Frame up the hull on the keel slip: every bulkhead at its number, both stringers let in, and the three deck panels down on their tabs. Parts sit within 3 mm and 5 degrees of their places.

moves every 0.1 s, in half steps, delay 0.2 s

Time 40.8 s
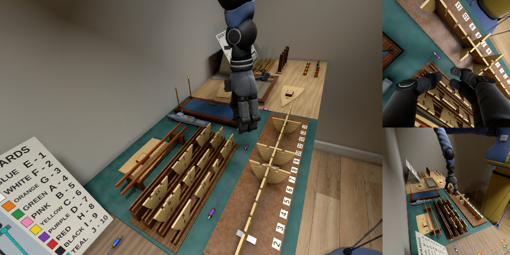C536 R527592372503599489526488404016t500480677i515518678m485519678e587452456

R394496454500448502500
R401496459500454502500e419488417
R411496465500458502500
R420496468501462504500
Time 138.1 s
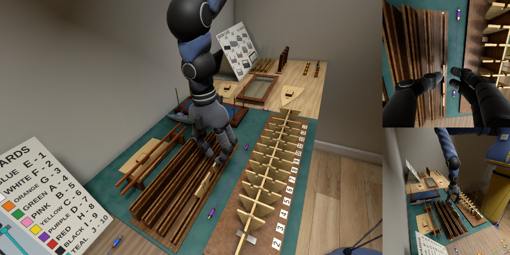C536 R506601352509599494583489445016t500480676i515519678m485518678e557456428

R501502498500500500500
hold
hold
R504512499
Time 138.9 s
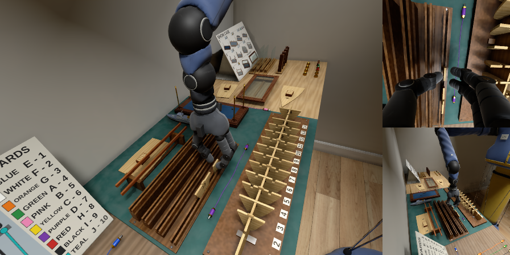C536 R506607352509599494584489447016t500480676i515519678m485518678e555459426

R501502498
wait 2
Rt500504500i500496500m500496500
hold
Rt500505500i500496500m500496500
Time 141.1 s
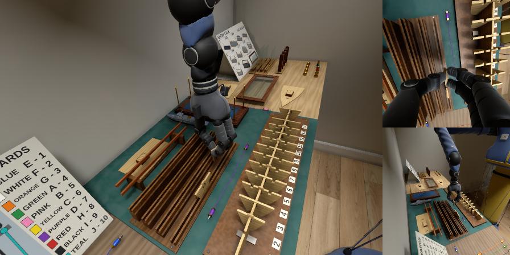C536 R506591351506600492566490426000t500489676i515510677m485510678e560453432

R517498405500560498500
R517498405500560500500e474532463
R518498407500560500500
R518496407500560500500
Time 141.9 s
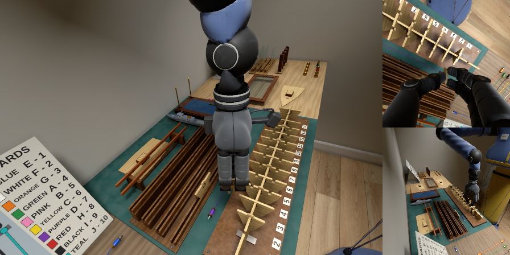C536 R513586313498599490479490403000t500489676i515510677m485510678e549467415

R510502442500538502500e479520458
R508508457500526502500
R507512469500512500500
R502512485
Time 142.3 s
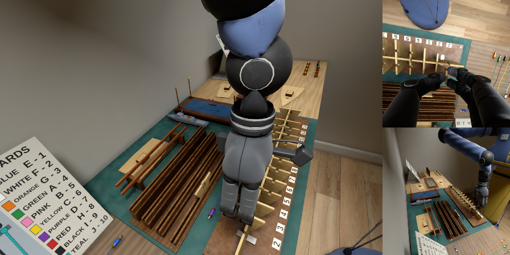C536 R515586301495599491452490413000t500489676i515510677m485510678e545470408

hold
hold
hold
R501500498499502502500
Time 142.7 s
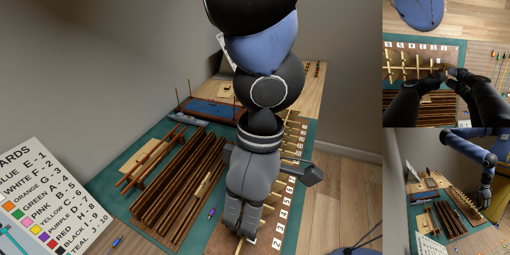C536 R515589297494599491447490416000t500489676i515510677m485510678e544473404

R501502498
R502512500
R501520498
R501526498
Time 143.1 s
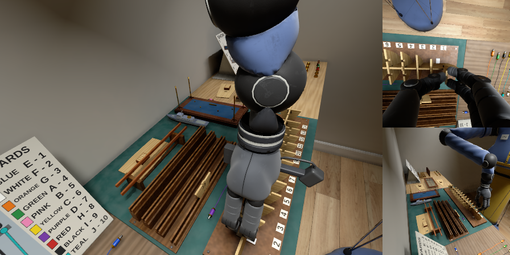C536 R515589297493599491447488416000t500489676i515510677m485510678e545474405

R501524498
R501514498
hold
hold
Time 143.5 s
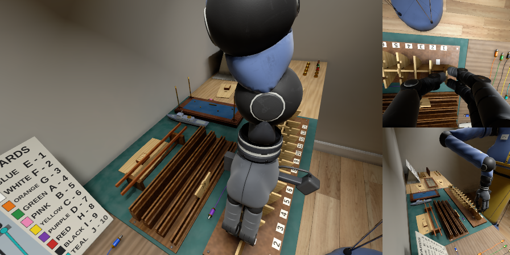C536 R515594297494599491447489416000t500489676i515510677m485510678e545477404

R500500498
R500502500
R500506500
R500512498
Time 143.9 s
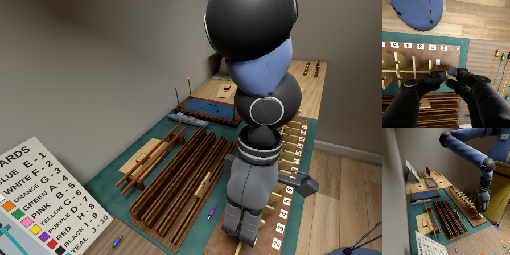C536 R515595297493599491447489416000t500489676i515510677m485510678e545477404

R501518498t500523488m500480490
R501518498
R501510498
hold
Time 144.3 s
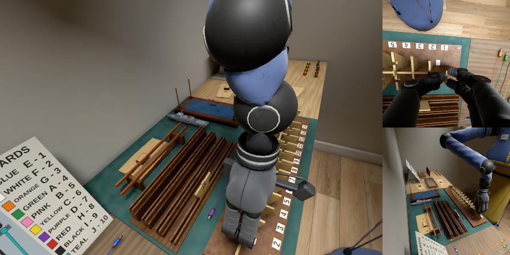C536 R515598297494599491447489416000t500489676i515510677m485510677e546479404

hold
Rt500518491i500486494m500485493
Rt500506497i500495498m500495498
Rt500499500i500501500m500501500
Rt500498500i500502500m500502500
R501500498t500497500i500503500m500503500
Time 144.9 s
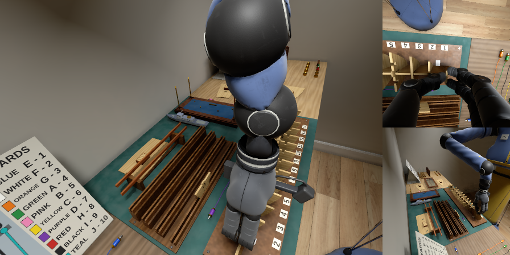C536 R515599297493599491447489416000t500489676i515511677m485511678e546480404

Rt500496500i500504500m500503500
Rt500493501i500505500m500506500
Rt500492501m500505500
Rt500491502m500503500
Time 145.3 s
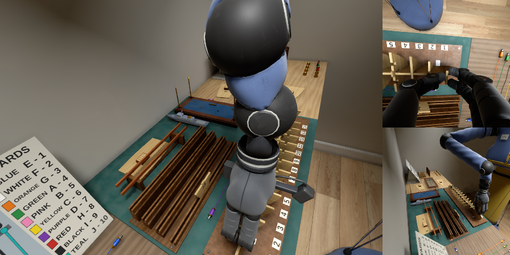C536 R515599297493599491447489416006t500486675i515515678m485514678e546480404

Rt500492502
R501496498t500493502
R500480500500494500500t500493502e497480503
R497464505500486500500
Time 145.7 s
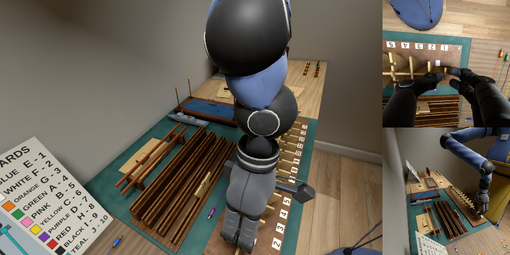C536 R515599297493599491447489416014t500481675i515518678m485518678e546480404

R487460522500468500500t500502500
R480472542500450500500t500504499
R470486555500442500500t500504499
R467496558502440500500
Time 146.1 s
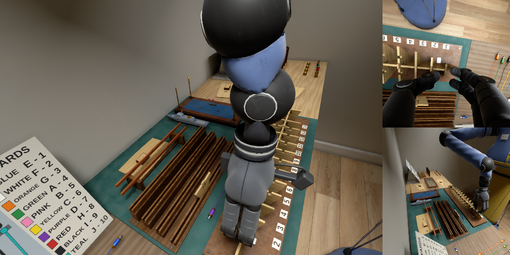C536 R514594299494599490457489410020t500475677i515518678m485518678e545474406

R465496558502440500500e505460521
R468496560502440500500t500501500
R467496558500440500500
R469498557500438500500
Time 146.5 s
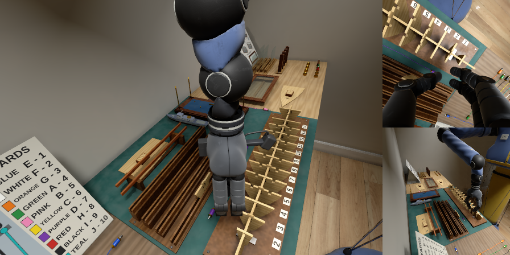C536 R507592312499599489499489401017t500479676i515518678m485518678e547467413

R465498558500438500500
R467502558502440500500e496466499
R472512552502440500500e491472490
R476524545502442500500e487486483
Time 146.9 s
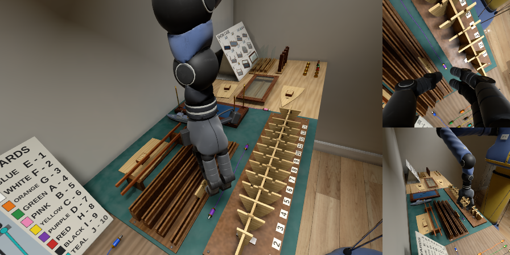C536 R500592325504599490543489410016t500480676i515518678m485518678e548460416

R484536527500448500500e486498477
R494542510500456502500
R500534500502470501500
R504528499502486501500
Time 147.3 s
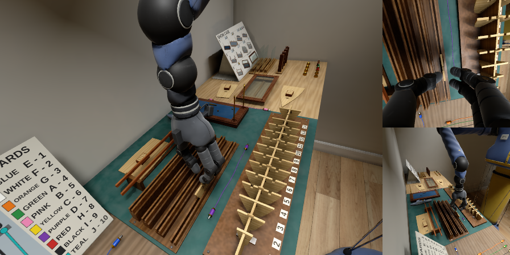C536 R495599334509599493578488439016t500480676i515518678m485518678e545456411

R501512498
hold
R501498498500500500500
hold
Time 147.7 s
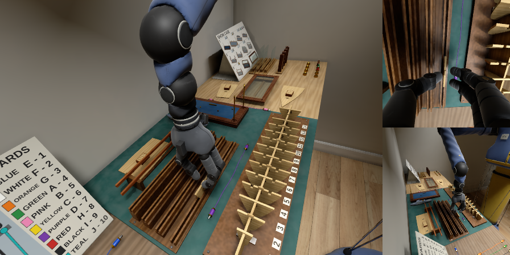C536 R495604335509599495584489447016t500480676i515518678m485518678e544458409

hold
R501508498
R501518498
R502526500
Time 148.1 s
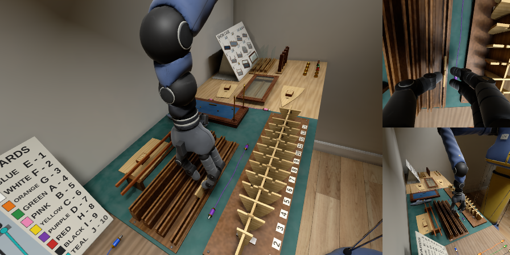C536 R495604335509599494584489447016t500480676i515518678m485518678e544458409

R502526500
R502522500
R501514498
R501506498
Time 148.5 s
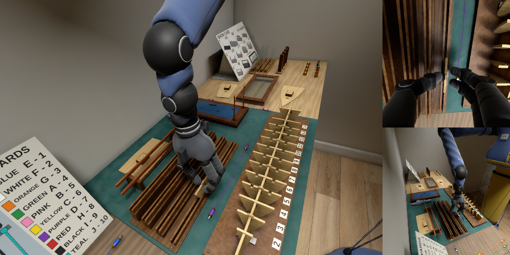C536 R495610335509599494584489447016t500480676i515518678m485518678e544461408

hold
R501498498
hold
Rt500504500i500497500m500496500
Ri500496500m500495500
Rt500505500
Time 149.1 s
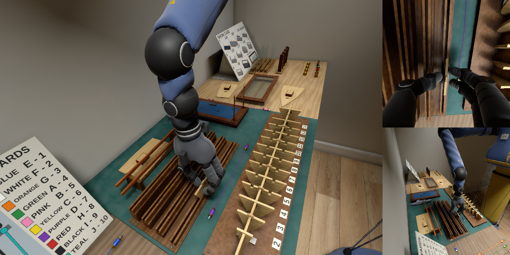C536 R495611335509599494584489447016t500480676i515518678m485518678e544463408

Rt500504500i500496500m500495500
Rt500504500i500496500m500495500
Rt500504500i500496500m500495500
Rt500499500i500496500m500498500
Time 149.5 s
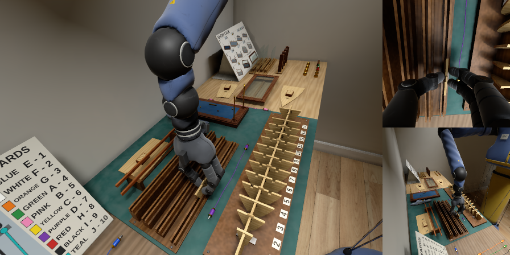C536 R495611335509599494584489447005t500485676i515514678m485513678e544463408

Rt500501500i500499500
Rt500510495i500493497m500492496
Rt500521490i500487494m500485493
R501496498t500527486i500481491m500480490
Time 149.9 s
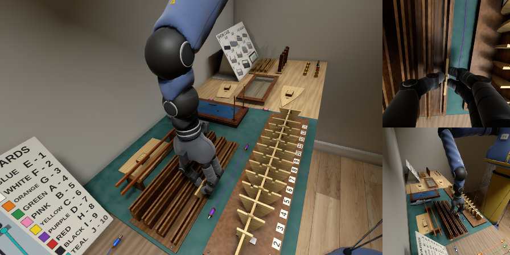C536 R495611335509599494584489447003t500486677i515511678m485511678e544463408

R501478498t500525487
R501458498500502500500m500480490
R501436498500510500500
R504422501500518500500i500481491
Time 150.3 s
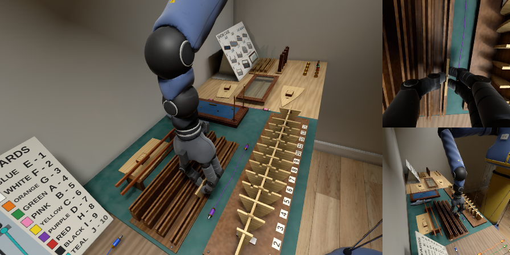C536 R495610335509599494584489447000t500489676i515510678m485510678e544462408

R517410510500530500500e521454542
R535412524500540500500
R561440545500546500500
R586476565500548498500
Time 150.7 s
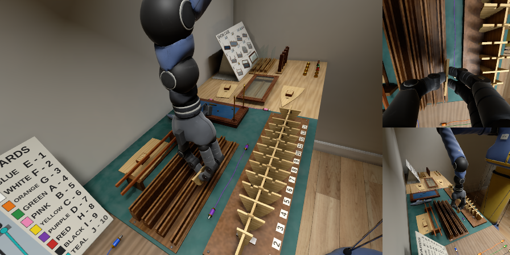C536 R496595336508599493576490436000t500489676i515510677m485510678e548454415

R599498574500548498500e587514602
R601500574500548498500e590510595
R602498571500546498500e595510590
R602498571500546498500e605514589
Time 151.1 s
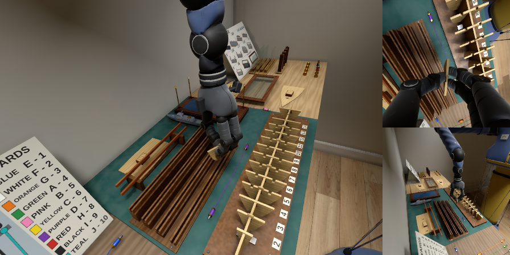C536 R512587349504600491550490414000t500489676i515510677m485510678e563452435

R602496571500548498500e613510587
R602498571500548498500e617508582
R600498572500546498500e619506573
R598498570500546500500e621502565
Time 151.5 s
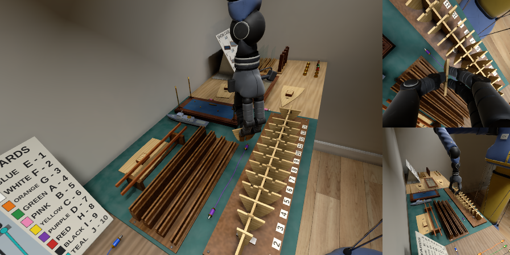C536 R533587365501599490517490402000t500489676i515510677m485510678e584453455

R595500567502546500500
R590498564501542498500
R581498558500538498500
R573498552500534500500
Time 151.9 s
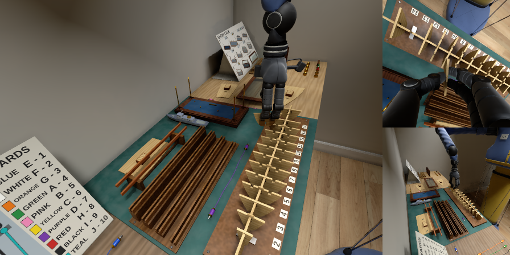C536 R556587382497599490479490403000t500489676i515510677m485510678e616454472

R565498546500530500500e599498525
R557498539500526500500
R547502532500522498500
R539506525501518498500
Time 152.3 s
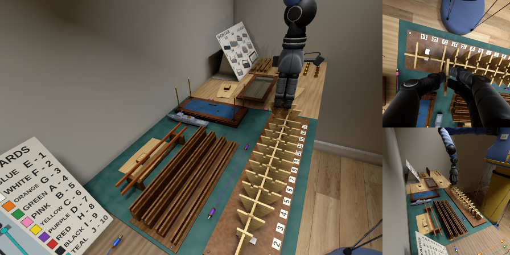C536 R570587392495599490459489410000t500489676i515510677m485510678e633454477

R527510516502510500500
R516514506
hold
hold
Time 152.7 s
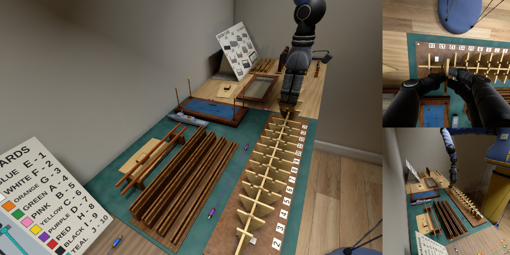C536 R578589398494599491447489416000t500489676i515510678m485510678e645455479

R501498498
hold
R501498498500502500500
hold
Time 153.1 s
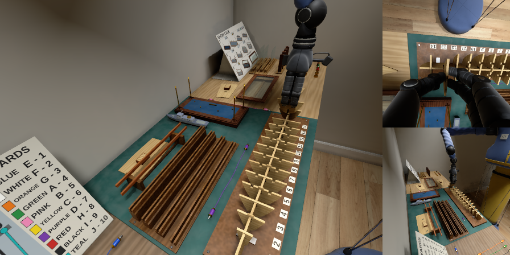C536 R579590399494599491447490416000t500489676i515510678m485510678e646456479

R501498498500500500500
R503500497498498499500
R504506499
R504516499
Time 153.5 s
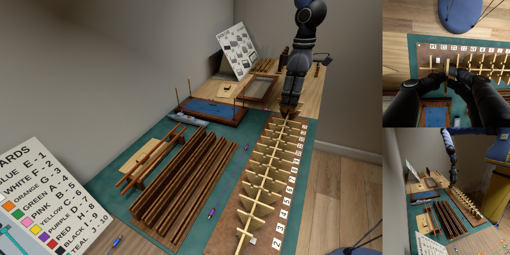C536 R579590399494599491447489416000t500489676i515510678m485510678e646456479

R503522497
R501522496
R501516498
R501506498
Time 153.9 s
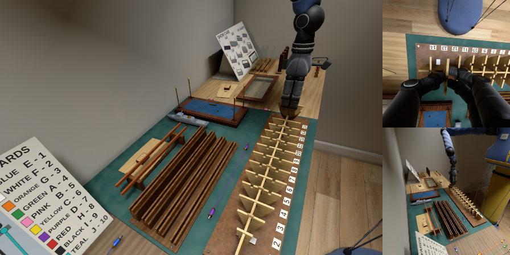C536 R579595399495599490447489416000t500489676i515510677m485510678e646458479

Re502496500
Rt500523488i500480490m500480491
hold
hold
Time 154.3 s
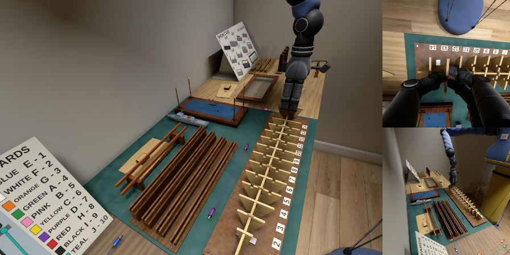C536 R579596399495599490447489416000t500489676i515510677m485510678e645458479

R501498498
R501500498
R501504498
R501508498
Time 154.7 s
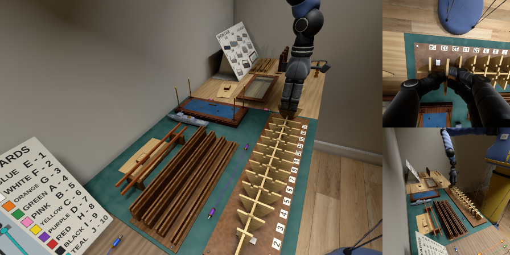C536 R579596399495599490447489416000t500489676i515510677m485510678e645458479

R501510498
R501512498
hold
hold
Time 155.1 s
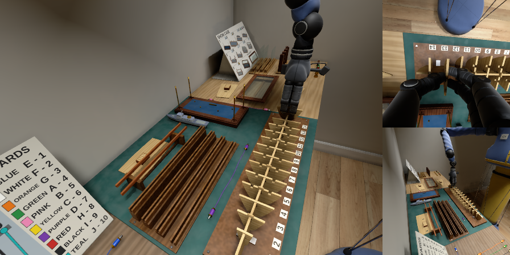C536 R579599399495599490447489416000t500489676i515510677m485510678e644459479

hold
R500498498
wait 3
Rt500512495i500490496m500490496
Rt500501500i500499500m500499500
Rt500498500i500501500m500501500
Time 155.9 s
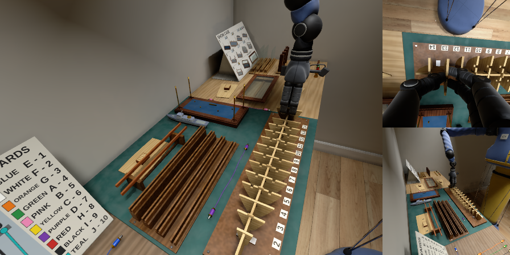C536 R579599399495599490447489416000t500489676i515510677m485510678e644460479

Rt500497500i500502500m500502500
Rt500496499i500503499m500503499
Rt500494500i500506499m500507499
Rt500492501i500506500
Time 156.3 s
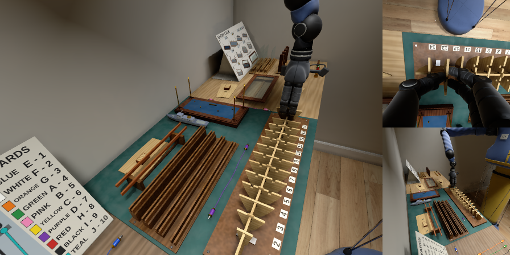C536 R579599399495599490447489416004t500487676i515513678m485512678e644460479

Rt500492502i500504501
R500488498t500492502m500502501
R500472498t500493502
R498458499t500499501
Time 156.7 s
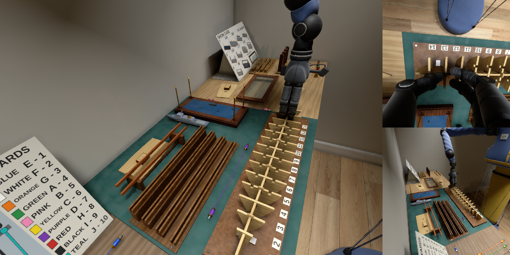C536 R579599399495599490447489416015t500481676i515518678m485518677e644460479

R494454501t500503500
R491460504
R489470505e505482503
R492482502e500484502
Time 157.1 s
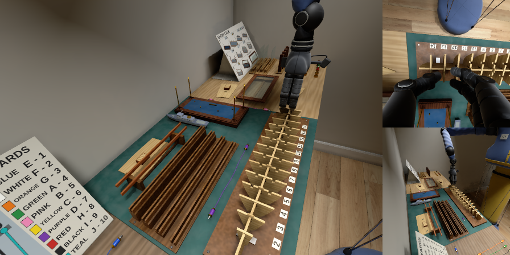C536 R578591400494599490447489416018t500478677i515518678m485519678e646457479

R496490501t500501500e502494500
hold
R501498498
hold
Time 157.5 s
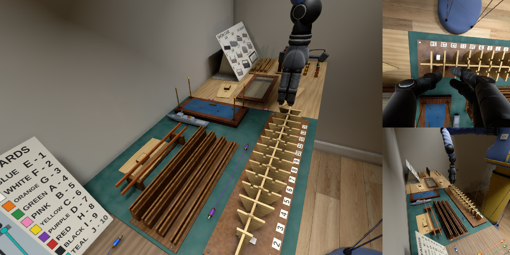C536 R576588401495599490447489416017t500480677i515518678m485519678e646454480

Rt500496501i500504501m500503501
Rt500479506i500521505m500520505
Rt500453507i500543506m500546506
Rt500444501i500561500m500555501
Rt500450494i500548496m500552495
Rt500471493i500533493m500532493
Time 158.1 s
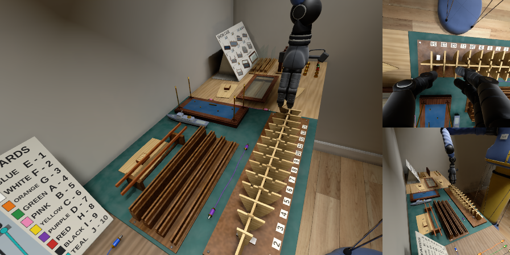C536 R576588401495599490447489416056t500459683i515538683m485538684e646454480

Rt500485495
Rt500493498
Rm500502499
R491498496500494500500t500508500i500492500m500492500
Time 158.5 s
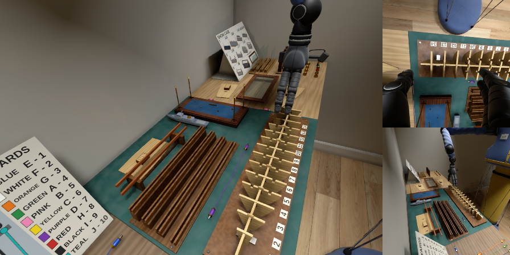C536 R577588401495599490447489416153t500411678i515588679m485588679e646454480

R472498495500488500500t500513500i500488500m500488500
R449496494500480500500i500489500m500489500
R430496493500472500500t500509499i500490499m500490499
R411498489500464500500t500507499i500489499m500490499e418492484
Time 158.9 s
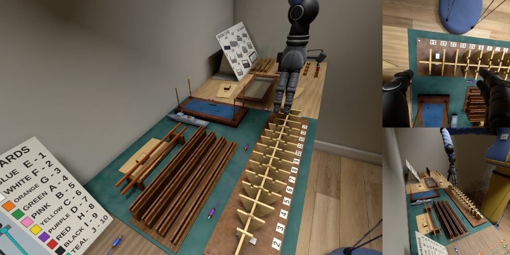C536 R574588400495599490451489414144t500416678i515582679m485582679e643454479

R394498487500458500500t500507500i500489500m500489500e402488477
R382496488500454500500t500506500i500488500m500488500e393488469
R377496487498452500500t500507500i500487500m500488500e391494461
R375498486499452502500t500508500i500488500m500488500e390494455
